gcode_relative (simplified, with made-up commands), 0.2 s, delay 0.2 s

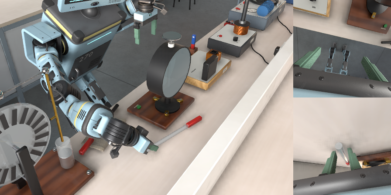R 718 -317 19, 22 65 -73, -97 25 -7, 30. L 431 36 241, 0 0 -100, 0 -100 0, 110. Camera 1143 -936 820, -47 64 -61, 81 59 1

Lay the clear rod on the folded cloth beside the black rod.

T1 G91 G1 X1.4 Y3.8 Z0.4 A-1.7 B0.6 C0.0 S36.2
